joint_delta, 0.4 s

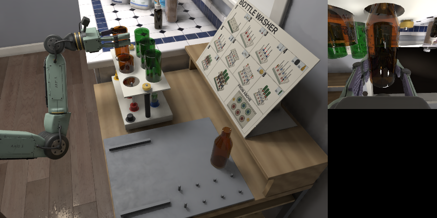R joints -18 42 -30 113 -38 -79 -147, 807 315 1073, 100 2 0, -2 100 0, 56. Torso joints 620. Base. Camera 689 -602 1582, 21 68 -70, 96 -28 1

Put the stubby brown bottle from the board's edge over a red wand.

R508431491501463553534490 B500500500
